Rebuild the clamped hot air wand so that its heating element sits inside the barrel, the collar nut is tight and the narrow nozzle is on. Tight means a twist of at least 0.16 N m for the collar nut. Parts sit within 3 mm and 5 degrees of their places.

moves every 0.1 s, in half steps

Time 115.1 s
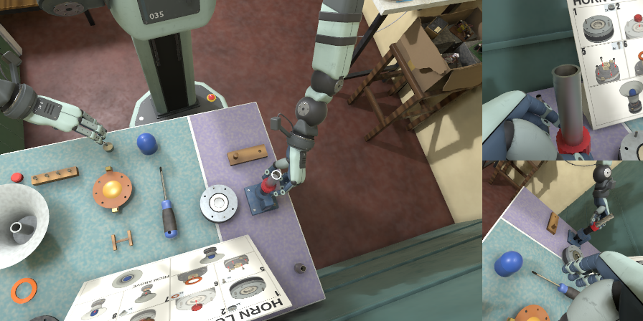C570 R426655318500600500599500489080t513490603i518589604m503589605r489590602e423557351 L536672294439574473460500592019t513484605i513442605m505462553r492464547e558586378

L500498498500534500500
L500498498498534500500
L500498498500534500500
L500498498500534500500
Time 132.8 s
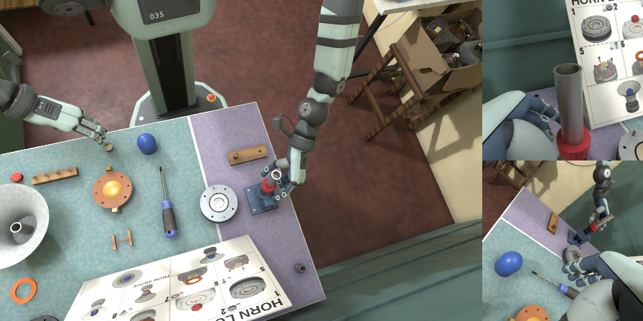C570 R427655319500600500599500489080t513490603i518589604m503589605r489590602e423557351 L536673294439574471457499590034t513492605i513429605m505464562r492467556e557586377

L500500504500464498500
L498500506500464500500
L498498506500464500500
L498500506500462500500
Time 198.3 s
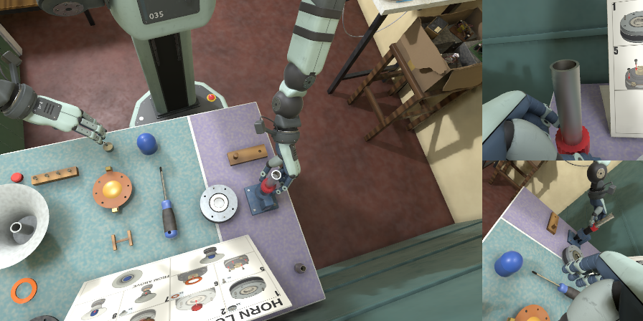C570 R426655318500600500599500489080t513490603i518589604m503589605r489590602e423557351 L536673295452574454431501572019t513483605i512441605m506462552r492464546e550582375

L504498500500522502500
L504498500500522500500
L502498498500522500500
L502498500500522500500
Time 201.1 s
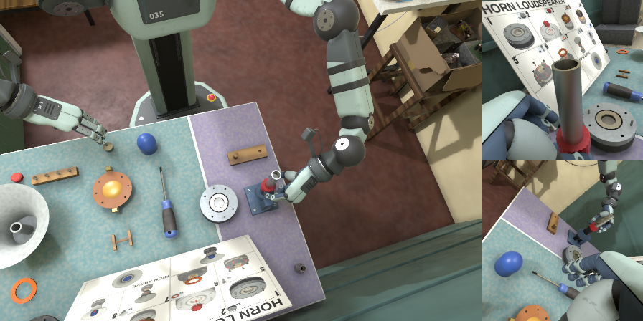C570 R427655319500600500599500489080t513490603i518589604m503589605r489590602e423557351 L536673294437574523534500594019t513483605i512441605m506462552r492464546e562614369

L498498500500518500500
L498498500500516500500
L500500502500512500500
L500500502498510500500
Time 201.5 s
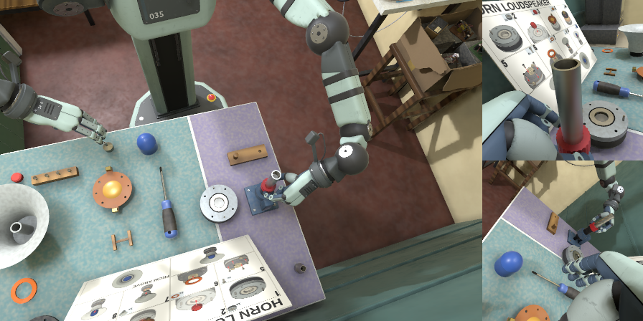C570 R426655319500600500599500489080t513490603i518589604m503589605r489590602e423557351 L536674294440575529543500590019t513483605i512441605m506462552r492464546e560622368

L500500502500508502500
L500500502500504502500
L500500502500502500500
hold
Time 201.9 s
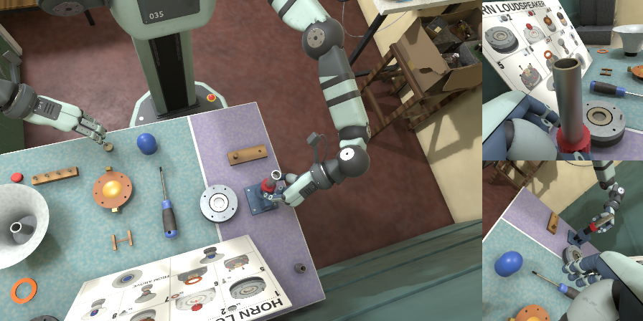C570 R426655319500600500599500489080t513490603i518589604m503589605r489590602e423557351 L536674294441574531546500589019t513483605i512441605m506462552r492464546e559626367

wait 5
Lt499483496
Lt499492498i501507498
Lt500501500i500500501
Li500499500
hold
L498498504t499500500i500500499
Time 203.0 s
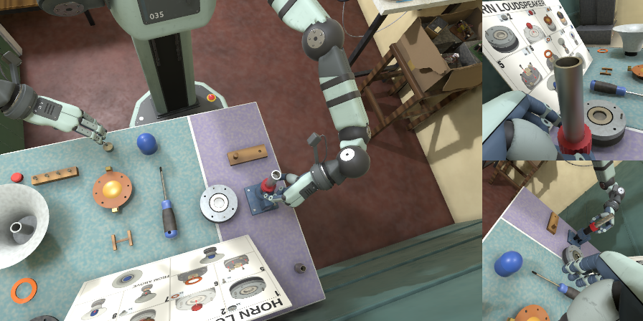C570 R427655318500600500599500489080t513490603i518589604m503589605r489590602e423557351 L536674293441574531546500589022t514485605i512439605m506462552r492464546e559626367

Lt499501500i500499500
Lt499505500i500495500m500500501r500500501
Lt499508499i500491500m500501505r500501504
Li500491500r500502506
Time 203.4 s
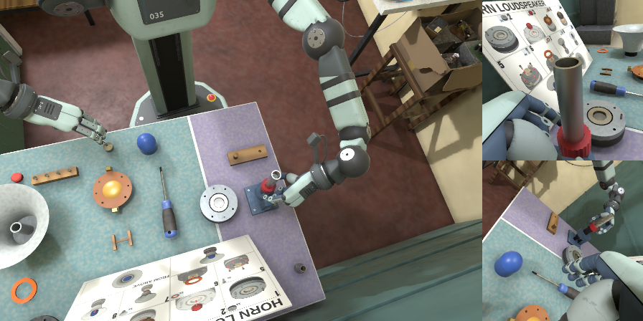C570 R427655318500600500599500489080t513490603i518589604m503589605r489590602e423557351 L536674294441574531546500589030t513490605i512433605m506463555r492465549e559626367

Lm500500505r500502507
Lt500501500i500498500m500500505
Lm500500505r500500503
L500498504500498500500
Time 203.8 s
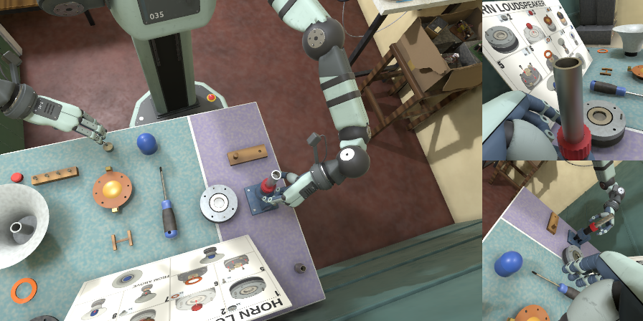C570 R427655318500600500599500489080t513490603i518589604m503589605r489590602e423557351 L536674293441574531546500589034t512492604i512429605m506463561r492466554e559626367

L500498504500496500500r500500501
L500498504500490500500
L498498504500482500500
L498496504500474500500
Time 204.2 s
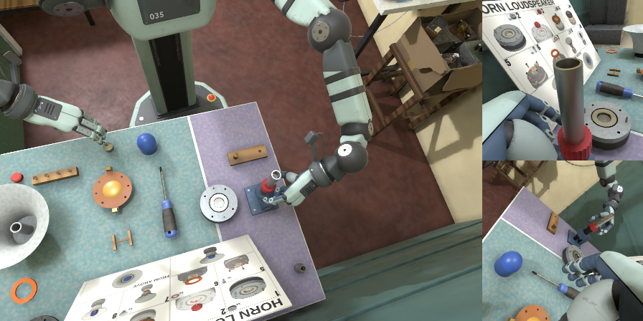C570 R427655318500600500599500489080t513490603i518589604m503589605r489590602e423557351 L536674293438574525538500593034t512492604i512430605m506463562r492466555e560621368

L500498506500468500500
L502498508500464500500
L504500506500464500500
L502500506500464500500
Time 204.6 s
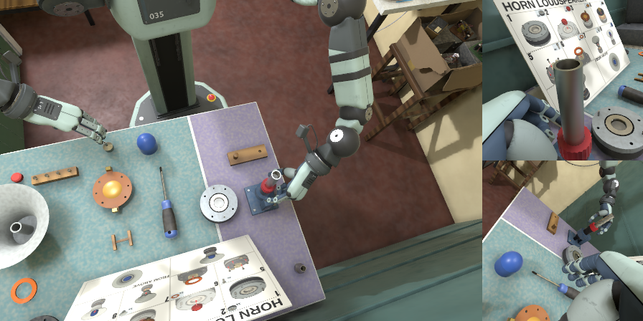C570 R426655319500600500599500489080t513490603i518589604m503589605r489590602e423557351 L536674294433574509513500599034t512492604i512430605m506463562r492466555e561605371

L502500506500462500500
L500498506500462500500
L498498508500464500500
L498498508500464498500
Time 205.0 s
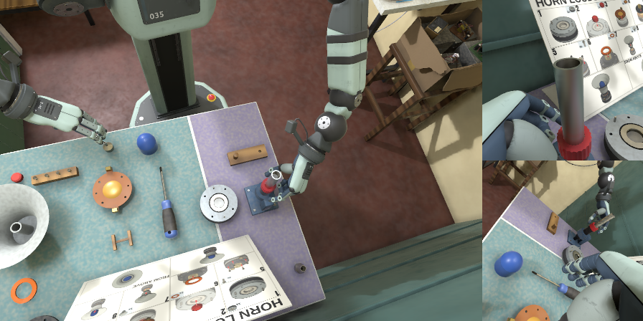C570 R427655319500600500599500489080t513490603i518589604m503589605r489590602e423557351 L536674294433574491486500599034t512492604i512430605m506463562r492466555e560595374

L498498506500464498500
L498498504500464500500
L498500506500462500500
L498498506500462500500
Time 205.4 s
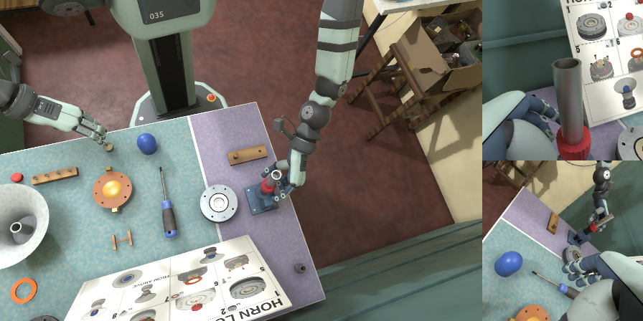C570 R427655318500600500599500489080t513490603i518589604m503589605r489590602e423557351 L536674294438574473460500592034t512492604i512430605m506463562r492466555e557588376

L498498506500464500500
L496498506500464500500
L498498506500464500500
L498498506500462500500
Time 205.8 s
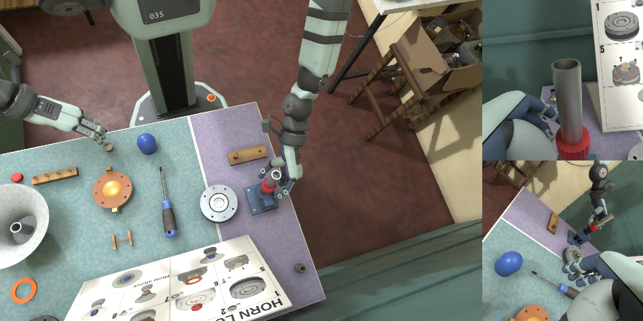C570 R426655318500600500599500489080t513490603i518589604m503589605r489590602e423557351 L536674294447574458438500578034t512492604i512430605m506463562r492466555e552583376

L498498506500462500500
L498500508500464498500
L500498506500464498500
L498498506500462500500
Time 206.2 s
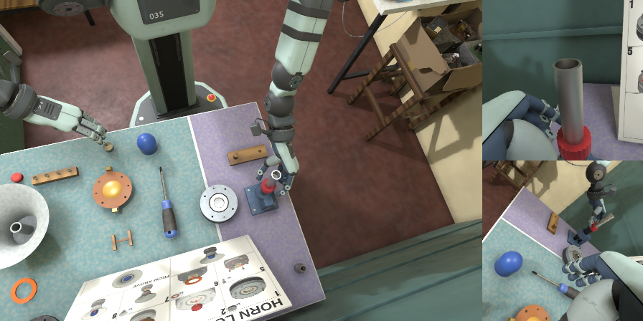C570 R426655318500600500599500489080t513490603i518589604m503589605r489590602e423557351 L536673295460574446419500559034t512492604i512430605m506463562r492466555e544580373

L498500506500462500500
L498500506500464500500
L498500504500462500500
L498498502500462500500
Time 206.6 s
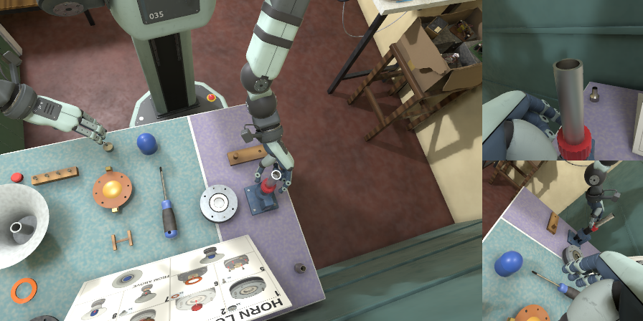C570 R426655318500600500599500489080t513490603i518589604m503589605r489590602e423557351 L536674295476574438407499536034t512492604i512430605m506463562r492466555e535581369

L496498502500462498500
L496498504500462498500
L496500504500462500500
L498498502498462500500
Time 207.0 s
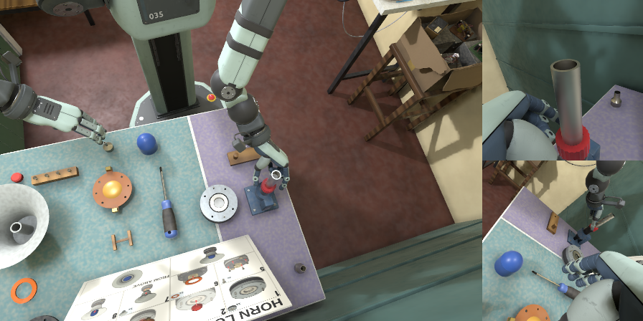C570 R426655318500600500599500489080t513490603i518589604m503589605r489590602e423557351 L535673295493574433400500510034t512492604i512430605m506463562r492466555e525584364

L498500502498462500500e473534478
L498500504500464500500
L498500504500464500500
L498498502500468500500
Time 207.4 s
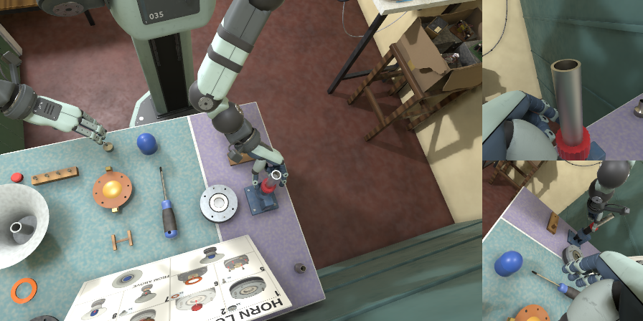C570 R426655318500600500599500489080t513490603i518589604m503589605r489590602e423557351 L535674295511574434401500483034t512492604i512430605m506463562r492466555e519590360

L498500502500472500500
L500500502500480500500
L500498502500486500500
L500498504
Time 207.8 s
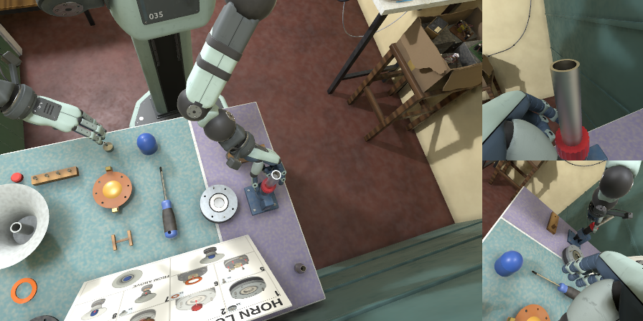C570 R426655318500600500599500489080t513490603i518589604m503589605r489590602e423557351 L535673295520574436405500470034t512492604i512430605m506463562r492466555e514594358

hold
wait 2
Lt500496500i500504500
Lt500495500i500505500
Lt500495500
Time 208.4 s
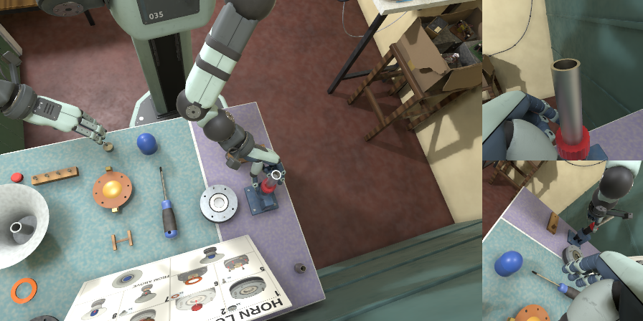C570 R426655318500600500599500489080t513490603i518589604m503589605r489590602e423557351 L535674295520574436404500470030t512490604i512432605m506463562r492466555e514594358

Lt500496500i500505500
Lt500496500i500505500
Lt500496500i500505500
Lt500496500i500506500
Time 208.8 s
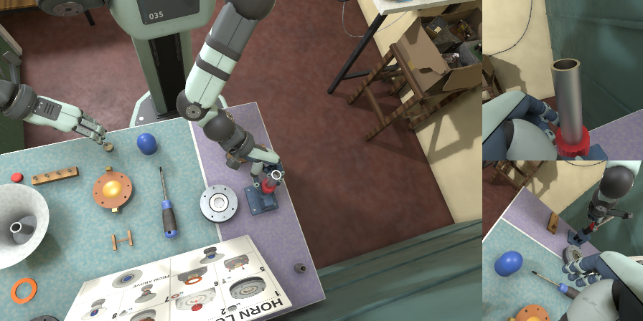C570 R426655318500600500599500489080t513490603i518589604m503589605r489590602e423557351 L535674295520574436404500470023t512486605i512438605m506463562r492466555e514594358

Lt500501500i500506500
Lt500499500i500502500
Lt500492499i501507498m499500499r500500499
Lt501484497i502513496m500500497r500500498
Lt502481496i503516495
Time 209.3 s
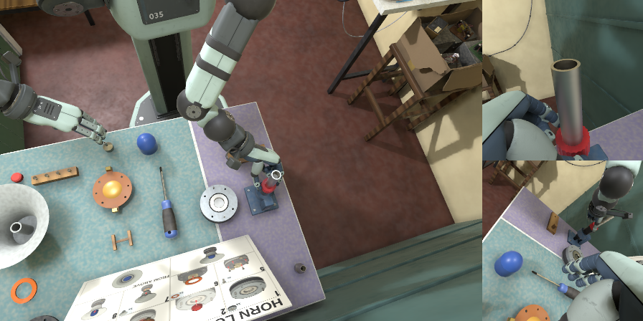C570 R426655318500600500599500489080t513490603i518589604m503589605r489590602e423557351 L535674295520574436404500470021t512485604i513441605m505463561r492466554e514594358

Li502516496m500500497r500500497
Lt502482496i502517496m500500497
Lr500500498
Li502517495m500500497r500500498
hold
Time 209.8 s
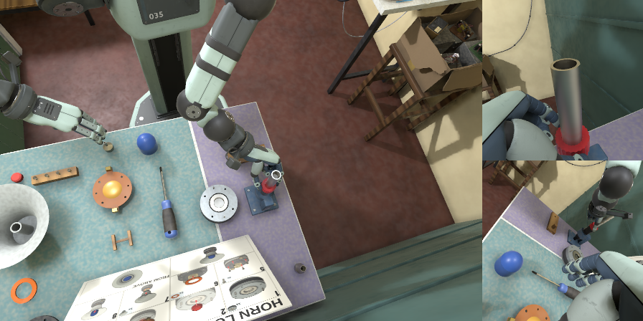C570 R426655318500600500599500489080t513490603i518589604m503589605r489590602e423557351 L535674295520574436404500471020t512484604i513441605m505463556r492466551e514594358

Lm500500498r500500498
Lm500500498r500500498
L502498502500504500500
L502498502500506500500
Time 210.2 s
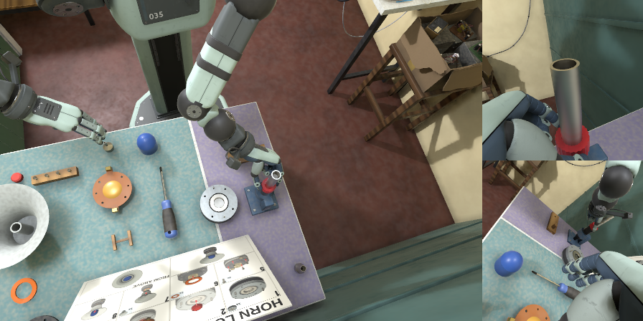C570 R426655318500600500599500489080t513490603i518589604m503589605r489590602e423557351 L535674295519574436404500472020t512484604i513441605m505463554r492466549e514594358

L502498502498508500500m500499498r500499499
L502498502498512500500
L502498502500514500500
L502498502500516500500
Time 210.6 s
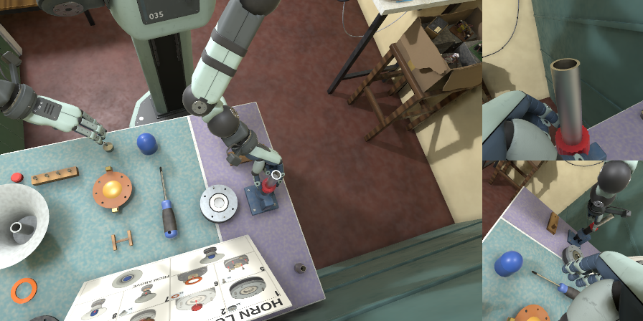C570 R426655318500600500599500489080t513490603i518589604m503589605r489590602e423557351 L535674295513574434402500480020t513484604i512442605m505462552r492465548e516592359

L502498502500520500500r500499499
L504498502500522500500
L504498502500522500500
L504498502500522500500
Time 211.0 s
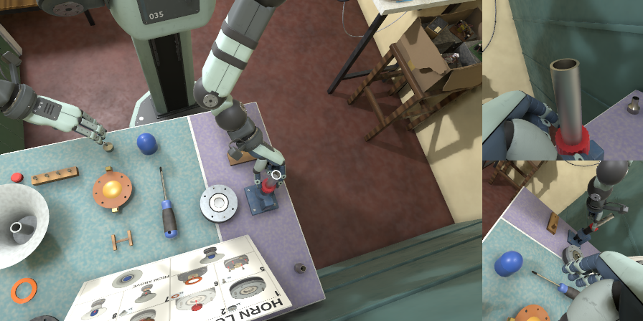C570 R426655318500600500599500489080t513490603i518589604m503589605r489590602e423557351 L535674295503574433400500496020t513484604i512442605m505462552r492464547e520589361

L504500502500522500500
L504498504500522500500
L504498504500522500500
L504500502500522502500
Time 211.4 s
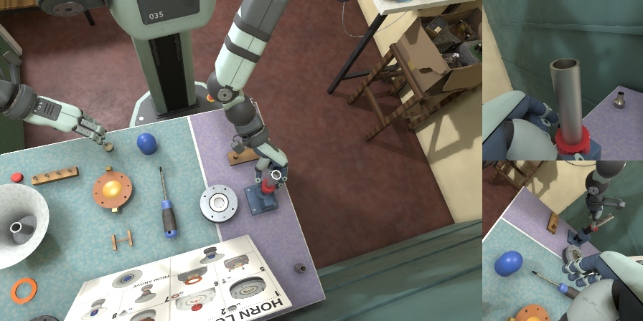C570 R426655318500600500599500489080t513490603i518589604m503589605r489590602e423557351 L536674295493574434401501511020t513484604i512442605m505462552r492464547e525586363

L504500502500520502500
L502498504498520500500
L502498502500522500500
L504500502500522500500
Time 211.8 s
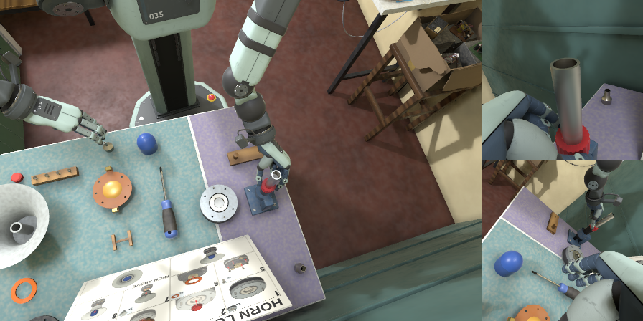C570 R426655318500600500599500489080t513490603i518589604m503589605r489590602e423557351 L536674295483574435404500526020t513484604i512442605m505462552r492464547e531583366

L504498502500522500500
L504498502500522500500
L504498500500522502500
L504498500500522502500
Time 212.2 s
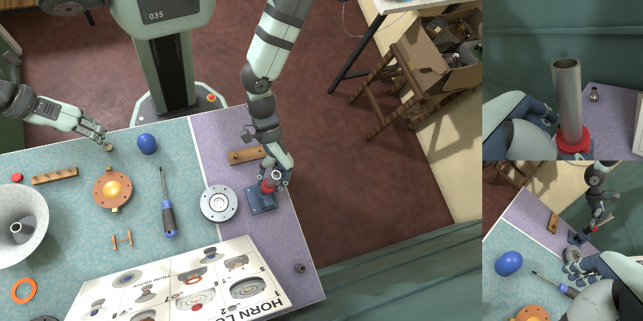C570 R426655318500600500599500489080t513490603i518589604m503589605r489590602e423557351 L536674295473574439409500541020t514484604i513442605m505462552r492464547e537582369

L504496500500520500500
L502498500498514500500
L502498502498508500500t499482496
L502498502500506500500
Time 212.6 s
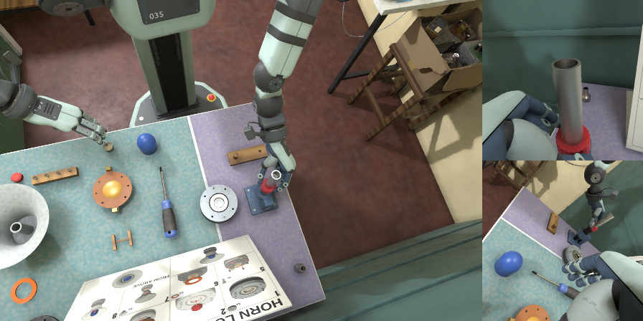C570 R426655318500600500599500489080t513490603i518589604m503589605r489590602e423557351 L536674295467574441413501549020t513484605i512442605m505462552r492464547e541581371

L502498502500508500500
L504498502500508500500
L504498502500510500500
L504496500500516500500
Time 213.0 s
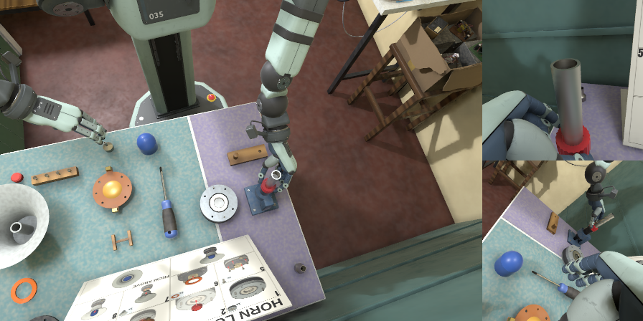C570 R426655318500600500599500489080t513490603i518589604m503589605r489590602e423557351 L536674295463574444417501555020t513484605i512442605m505462552r492464547e544581372

L504496500500520500500
L504496500500522500500
L504498502500518500500
L504498502500514500500
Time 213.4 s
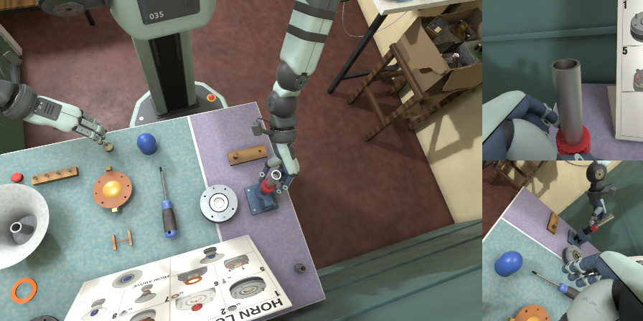C570 R426655318500600500599500489080t513490603i518589604m503589605r489590602e423557351 L536674295456575450425500566020t513484605i513442605m505462552r492464547e548581374

L502498502498510500500
L502498502498508500500
L504498502500506500500
L502498502500506500500
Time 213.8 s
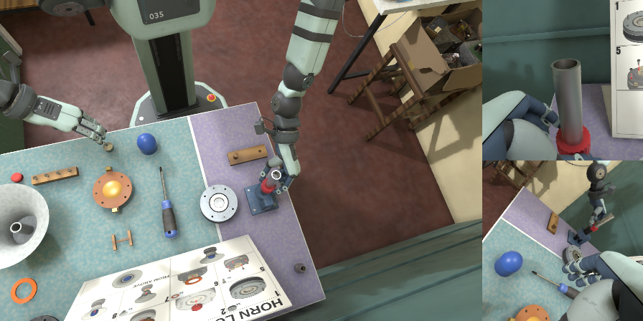C570 R426655318500600500599500489080t513490603i518589604m503589605r489590602e423557351 L536674295453574452429501570020t513484605i512442605m505462552r492464547e550582375

L502498502500512500500
L504498502500518502500
L504498502500520502500
L504498502500522500500
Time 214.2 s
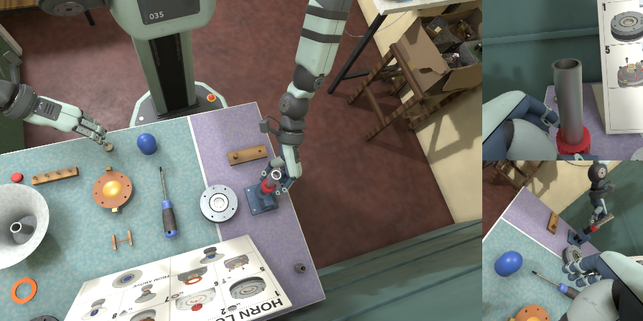C570 R426655318500600500599500489080t513490603i518589604m503589605r489590602e423557351 L536674294448574458438500578020t513484605i512442605m505462552r492464547e553583376

L502498502500522500500
L502498502500522500500
L502498502500518500500
L502498502500514500500
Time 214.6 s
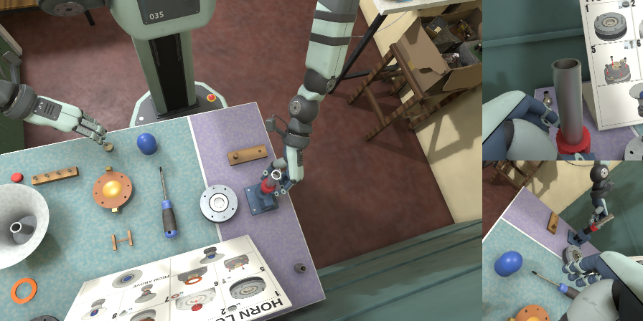C570 R426655318500600500599500489080t513490603i518589604m503589605r489590602e423557351 L536674294442574466449500586020t514484605i512442605m505462552r492464547e556585377

L502498504500510500500
L502498504500508500500
L502498502500506500500
L502498502500508500500
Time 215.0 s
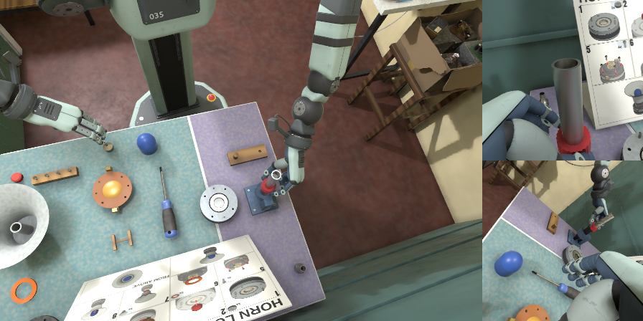C570 R426655318500600500599500489080t513490603i518589604m503589605r489590602e423557351 L536674294441574469454500589020t514484605i512442605m505462552r492464547e557586377

L502498504500508500500t498482496
L502500504500508500500
L502500502500508500500
L500498504500498500500
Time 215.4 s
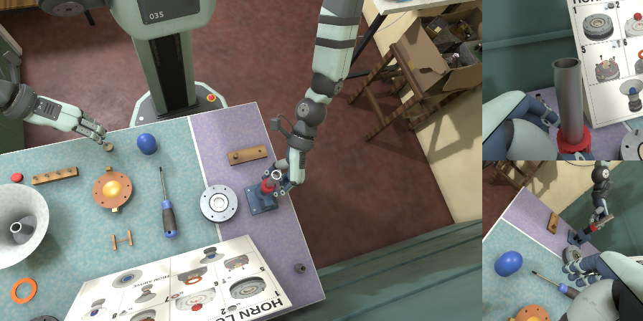C570 R426655318500600500599500489080t513490603i518589604m503589605r489590602e423557351 L536674294440574471458501591020t514484605i512442605m505462552r492464547e558587377

L500498504
Lt497482495
hold
hold
L502498502500504500500t497479494i503519494
